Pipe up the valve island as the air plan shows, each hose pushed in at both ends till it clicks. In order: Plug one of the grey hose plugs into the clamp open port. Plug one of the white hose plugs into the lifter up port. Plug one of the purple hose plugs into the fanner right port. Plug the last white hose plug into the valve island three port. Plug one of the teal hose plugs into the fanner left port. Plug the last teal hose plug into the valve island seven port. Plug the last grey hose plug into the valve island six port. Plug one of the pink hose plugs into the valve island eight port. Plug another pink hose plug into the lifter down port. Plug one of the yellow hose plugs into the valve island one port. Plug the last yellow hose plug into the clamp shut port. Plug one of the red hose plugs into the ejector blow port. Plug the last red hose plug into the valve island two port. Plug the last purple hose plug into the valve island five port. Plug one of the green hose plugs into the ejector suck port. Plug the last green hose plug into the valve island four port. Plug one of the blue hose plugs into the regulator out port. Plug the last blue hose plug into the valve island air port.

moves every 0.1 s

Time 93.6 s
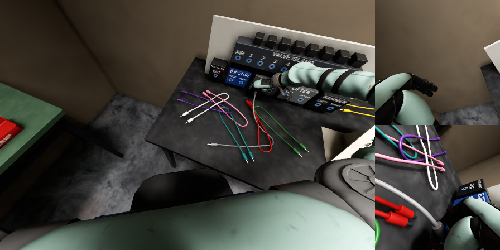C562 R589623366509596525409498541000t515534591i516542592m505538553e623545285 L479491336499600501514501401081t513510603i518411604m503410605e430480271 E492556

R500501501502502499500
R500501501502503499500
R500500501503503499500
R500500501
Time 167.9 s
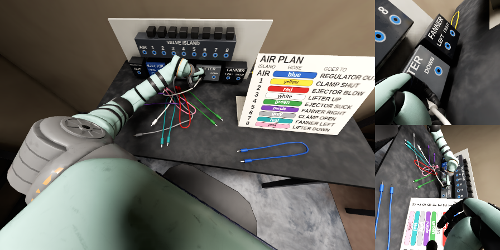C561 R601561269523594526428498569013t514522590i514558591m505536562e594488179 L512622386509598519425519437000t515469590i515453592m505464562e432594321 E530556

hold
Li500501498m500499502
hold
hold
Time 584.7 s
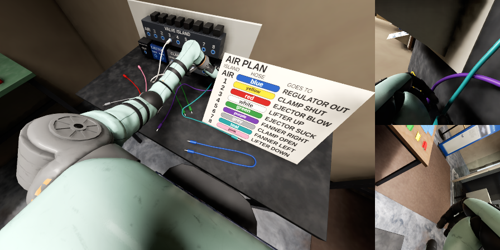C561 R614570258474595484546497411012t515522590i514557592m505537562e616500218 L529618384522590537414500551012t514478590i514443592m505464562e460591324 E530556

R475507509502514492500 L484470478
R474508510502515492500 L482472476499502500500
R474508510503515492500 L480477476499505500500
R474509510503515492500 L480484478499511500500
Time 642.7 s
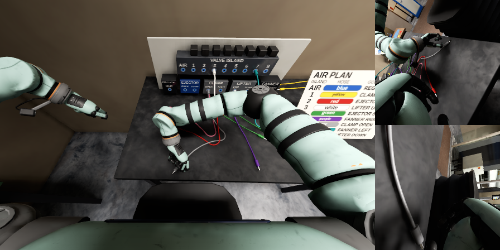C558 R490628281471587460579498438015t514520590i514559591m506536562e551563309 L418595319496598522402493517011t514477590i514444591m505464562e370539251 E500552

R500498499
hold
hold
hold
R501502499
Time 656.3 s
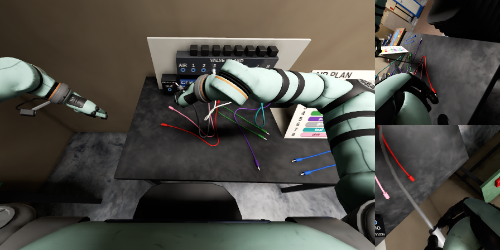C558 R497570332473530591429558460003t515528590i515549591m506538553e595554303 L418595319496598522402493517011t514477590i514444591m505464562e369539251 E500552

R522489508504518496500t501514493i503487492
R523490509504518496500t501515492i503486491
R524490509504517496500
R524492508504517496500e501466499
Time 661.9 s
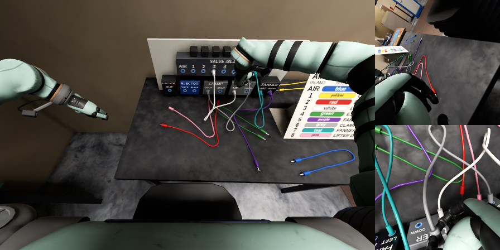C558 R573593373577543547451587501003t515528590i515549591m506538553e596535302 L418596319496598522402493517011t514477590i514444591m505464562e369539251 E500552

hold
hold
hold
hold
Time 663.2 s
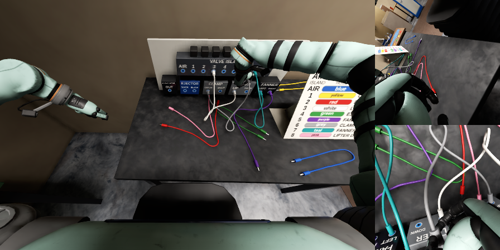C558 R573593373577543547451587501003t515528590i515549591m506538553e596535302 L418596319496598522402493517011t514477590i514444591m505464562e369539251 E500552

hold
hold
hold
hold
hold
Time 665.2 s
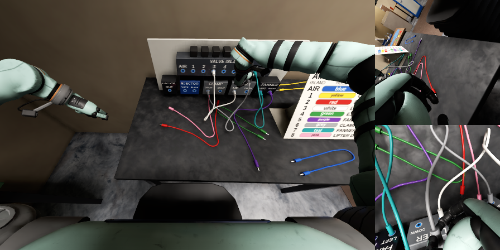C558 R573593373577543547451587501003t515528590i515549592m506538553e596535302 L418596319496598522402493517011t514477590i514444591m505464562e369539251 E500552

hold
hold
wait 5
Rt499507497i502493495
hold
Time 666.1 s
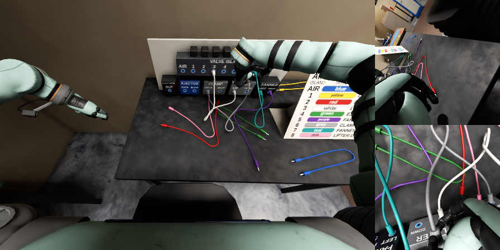C558 R573593373577543547451587501003t515528590i515549591m506538553e596535302 L418596319496598522402493517011t514477590i514444591m505464562e369539251 E500552

hold
hold
hold
hold
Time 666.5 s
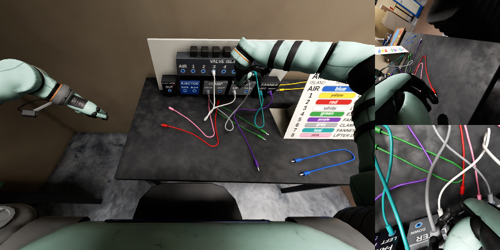C558 R573593373577543547451587501003t514528590i516549591m506538553e596535302 L418596319496598522402493517011t514477590i514444591m505464562e369539251 E500552

R501499501499501500500
R501499503497503500500
R500500504495504500500
R500500506494504500500
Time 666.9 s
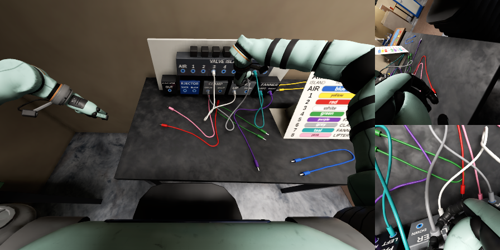C558 R573594374579545542451587499003t514528590i516549591m506538553e593536304 L418596319496598522402492517011t514477590i514444591m505464562e369539251 E500552

R501500506494505501500
R501500506494505501500
R501500505494504500500
R501499504495503500500
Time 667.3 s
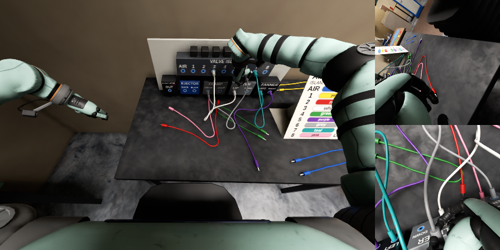C558 R573595377582549531451587494003t514528590i516549591m506538553e586537307 L418596319496598522402492517011t514477590i514444591m505464562e369539251 E500552

R501499503497502500500i500493497
R501499501498502500500
hold
hold
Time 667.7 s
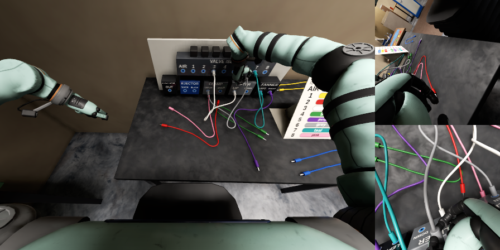C558 R573595378582550527450586492003t514528590i515549591m506538553e582538308 L418596319496598522402493517011t514477590i514444591m505464562e369539251 E500552

R501499499
hold
hold
R500498499501499500500
R500498500502498500500
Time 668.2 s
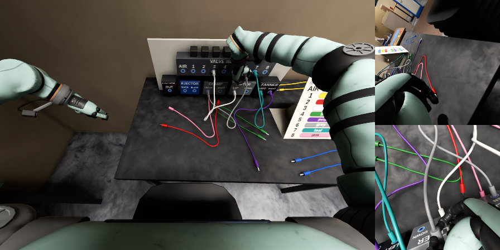C558 R573595378582550528450586492003t514528590i515549591m506538553e582538308 L418596319496598522402493517011t514477590i514444591m505464562e369539251 E500552

R501497500503497500500
R501497500504497500500
R501497501504497500500
R500498501503497500500
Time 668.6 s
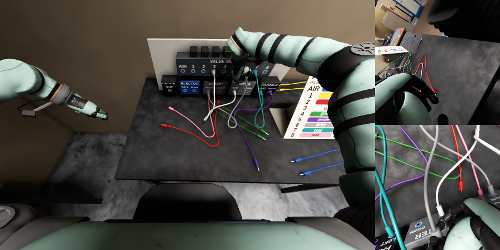C558 R572594379581548535451587495003t514528590i515549591m506538553e584538307 L418596319496598522402493517011t514477590i514444591m505464562e369539251 E500552

R501498500502498500500
R501498499
R501499499500499500500
Rt501507497
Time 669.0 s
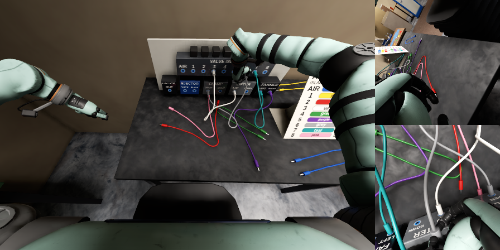C558 R572594380580547537451587495003t514528590i515549591m506538553e585538307 L418596319496598522402493517011t514477590i514444591m505464562e369539251 E500552

hold
R501498498
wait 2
R501499499
R501499500
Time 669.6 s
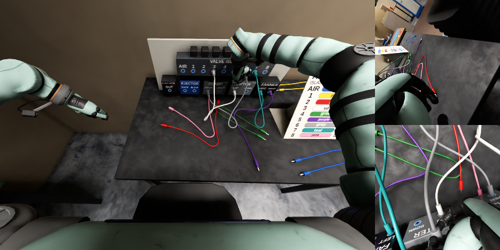C558 R572594380580547537451587495003t514528590i515549591m506538553e585538307 L418596319496598522402493517011t514477590i514444591m505464562e369539251 E500552

R501499501
R501498501
R501498501
R501499501
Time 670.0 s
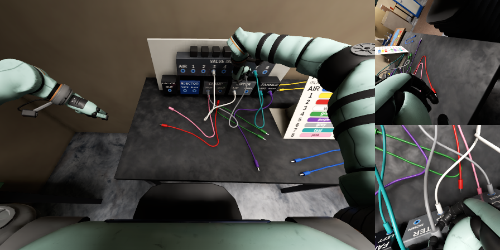C558 R572594381580547537451587495003t514528590i515549591m506538553e584538307 L418596319496598522402493517011t514477590i514444591m505464562e369539251 E500552

R501499501
hold
R501499501
hold
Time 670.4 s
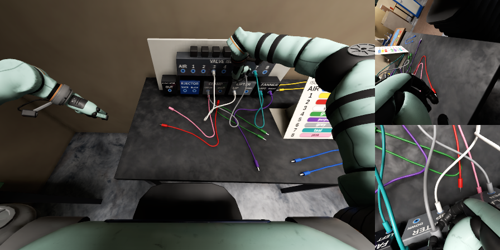C558 R572594382580547537451587494003t515528590i515549591m506538553e584538308 L418596319496598522402492517011t514477590i514444591m505464562e369539251 E500552

R501498501
R502498502t501508496
Rt501509495i502491495
Rt501511495i502490495
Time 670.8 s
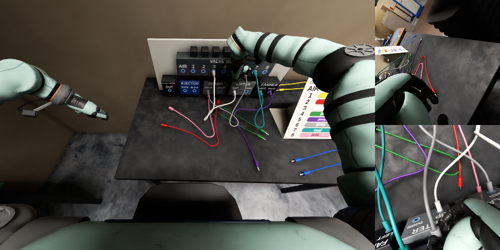C558 R572594382580547537451587494003t515528590i515549591m506538553e583539308 L418596320496598522402493517011t514477590i514444591m505464562e369539252 E500552

R501499500t501512494i502488493
Rt501514493i502487492
Rt501515492i501485491
hold
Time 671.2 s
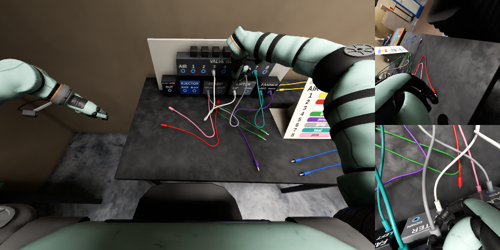C558 R572594383580547537451587495003t516528590i518549591m506538553e583539308 L418596320496598522402493517011t514477590i514444591m505464562e369539252 E500552

R501499500i501486491
R501499501
R501498502
R501498502
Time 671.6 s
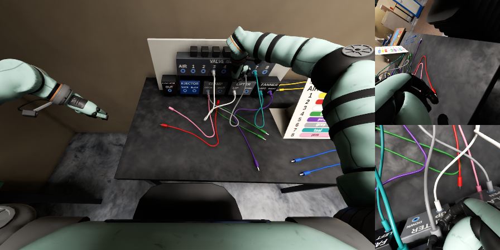C558 R572594383580547537451587494002t516528590i515549591m506538553e582539309 L418596320496598522402492517011t514477590i514444591m505464562e369539252 E500552

R501498502
R501498502
R501498502
R501498503
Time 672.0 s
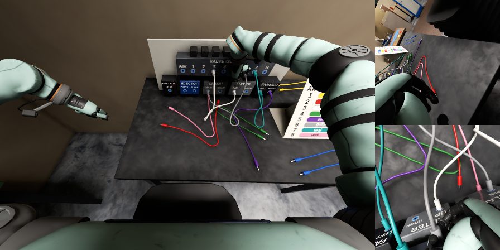C557 R572594384580547537451587494002t516529590i515549591m506538553e581539309 L418596320496597522402492517011t514477590i514444591m505464562e369539252 E500552

R501498504
R501498504
R501498504
R501499504
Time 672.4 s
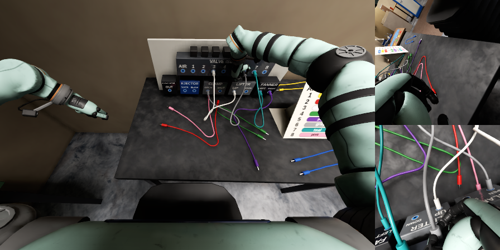C557 R572594385580547537451587494002t516529590i515549591m506538553e580540310 L418596320496597522402492517011t514477590i514444591m505464562e369540252 E500552

R501499505
R501498505
hold
hold
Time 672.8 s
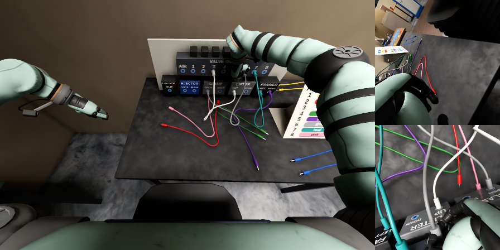C557 R572594386580547537451587494002t517529589i515549591m506538553e579540310 L418596320496597522402492517011t514477590i514444591m505464562e369540253 E500552

hold
R501498504
hold
R500498504
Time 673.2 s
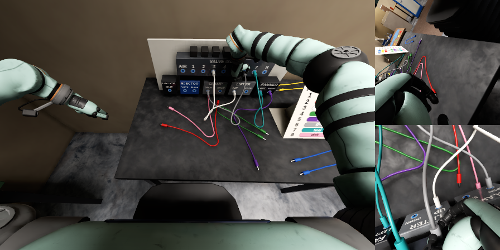C557 R572594386580548537451587494002t517529589i515549591m506538553e579540310 L418596320496597522402492517011t514477590i514444591m505464562e369540252 E500552

hold
R501498504
R501498505
hold
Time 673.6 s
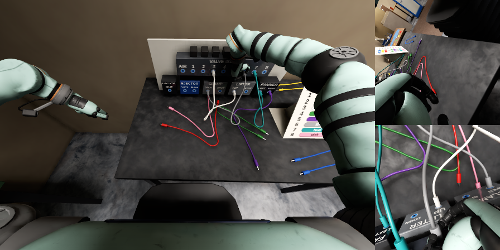C557 R572594387580548537451587494002t517529589i515549591m506538553e578540311 L418596320496597522402492517011t514477590i514444591m505464562e369540253 E500552

hold
hold
hold
R500498501t498514493
R500498499
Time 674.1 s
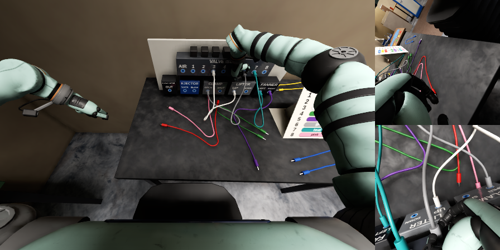C557 R572594387580547537451587494002t517529589i515549591m506538553e578540310 L418596320496597522402492517011t514477590i514444591m505464562e369540253 E500552

R500498496
R500498494
R500498494
R500498494
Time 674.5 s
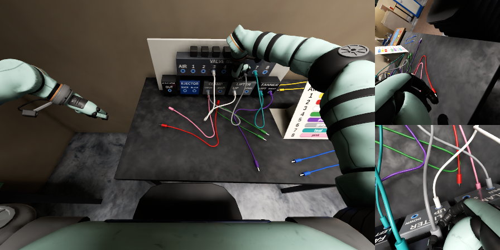C558 R572594384580547537451587494002t515529590i515549591m506538553e581539308 L418596319496598522402492517011t514477590i514444591m505464562e369539251 E500552

hold
hold
hold
R501498497
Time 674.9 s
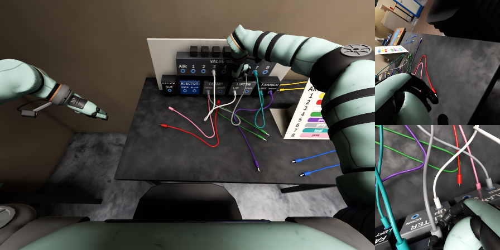C558 R573594384580547537451587495002t514529590i515549591m506538553e581539308 L418596319496598522402492517011t514477590i514444591m505464562e369539250 E500552

hold
R500498497
hold
Rt501509496i502490495 L504499500501499500500t500503500i500498500
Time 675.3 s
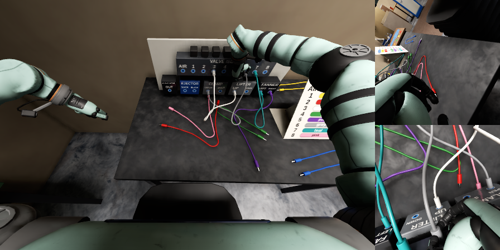C558 R573594384580547537451587495002t514529590i515549591m506538553e581539308 L418596319496598522402492517011t514477590i514444591m505464562e369539251 E500552

Rt500502499i500498499 L510502505502495500500
Rt500499500i500501500 L517505510502490500500i500498500
Rt500499500 L524507515503486500500
R499498497t500498499i500501499 L529508518504484500500
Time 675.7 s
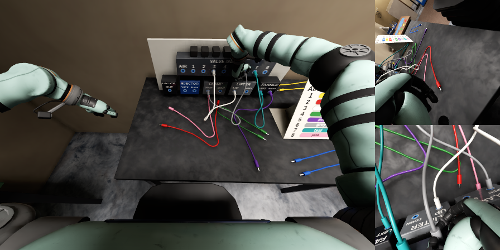C558 R573594384580547537451587495005t514527590i515551592m506538553e581539308 L425599324493597524400492503014t514480590i514442591m505464562e370543255 E500552

R494496495t500498499i500502499 L532509519505483499500
R490493492t500495500i499506499m500499503 L532509520505483499500
R487490488t500496501i499505500m500498506 L531509520505483499500
R486487485501500501500m500498506 L531509520505483499500
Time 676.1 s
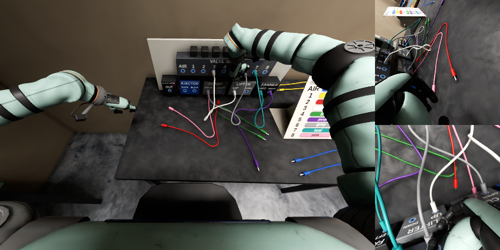C558 R568591381580547537451587495011t514523590i514556591m506537556e581536308 L438604334487595527403494477015t514480590i514441591m505464562e373551265 E500552

R488485483502500503500m499500505 L531509520505483500500
R490483483502500505500m499500504 L532509519506483500500
R492481485503500506500 L532508519506483500500
R492479486504499507500m500500502 L531508519505483500500
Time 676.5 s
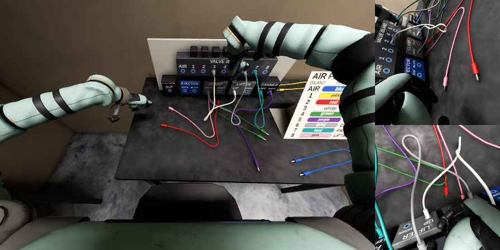C558 R563585374577551539446584498012t514522590i514557591m505536561e587531305 L452608343480594529412496452015t514480590i514441591m505464562e381561277 E500552

R493478487504499508500 L531510520505483499500
R494478488503499508500 L531510520506483499500
R494478487503499508500 L531510520506483500500
R495479486504499509500 L529510519505483500500
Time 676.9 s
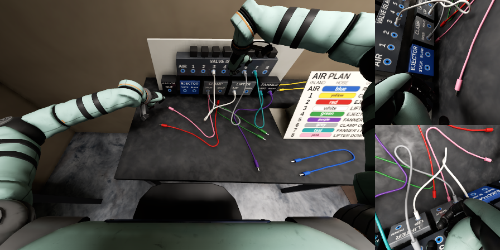C558 R559576369569557544436577501012t514522590i514557591m505536562e594527301 L465614353474592529427501431015t514480590i514441591m505464562e395572288 E500552

R497482486506498511500 L526508517505485500500
R498484486507496513500 L522506514504488500500
R499485487507495514500 L517504510503491500500
R499486487507495515500 L511502507503493500500
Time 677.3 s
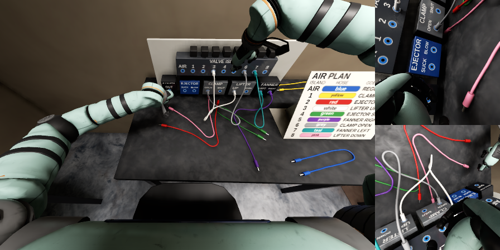C558 R557569364555564554422563505012t514522590i514557591m505536562e605527294 L475617360468591528442505419015t514480590i514441591m505464562e409578295 E500552

R499488488507494515500 L504501503
R499489489508494515500
R500490489508494516500
R500491489507494515500
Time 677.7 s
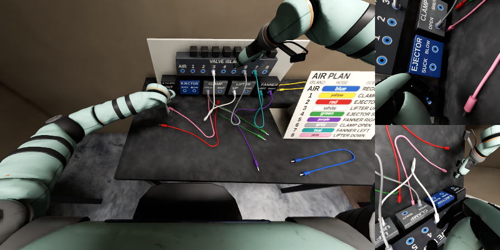C558 R556564360534567566410542503012t514522590i514557591m505536562e616532285 L476618361467590529444506417015t514480590i514441591m505464562e411580295 E500552

R501493490506495513500
R501494493506496511500
R501496495505497508500
R500498496503498506500
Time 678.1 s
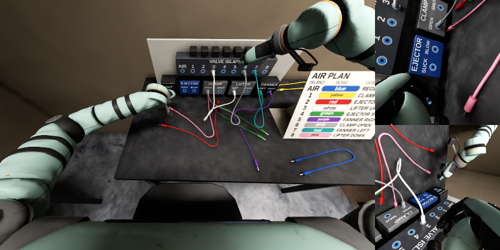C558 R555562357518565573404526501012t514522590i514557591m505536562e622535278 L476618361467590529444506417015t514480590i514441591m505464562e410580295 E500552

R499499497
hold
hold
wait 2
R498498499 L499498499
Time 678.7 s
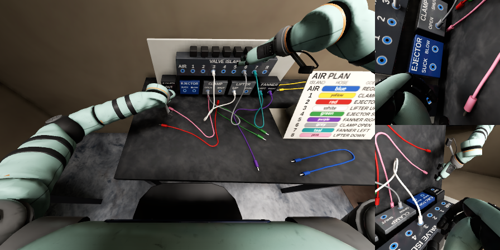C558 R555562356516565574403524500012t514522590i514557591m505536562e623536277 L476618361467590529444506417015t514480590i514441591m505464562e411580295 E500552

L498498499
hold
hold
Re499506503 L501503501t500499500i500501500e502507504
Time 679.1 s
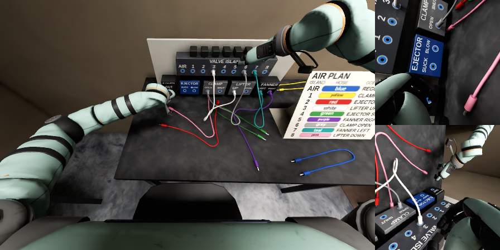C558 R555562356516565574403524500012t514522590i514557591m505536562e623536277 L475618361467590529444506417015t514480590i514441591m505464562e410579295 E500552

L503508503500501501500
L505514506
L505516507501502501500
L504519504502502501500
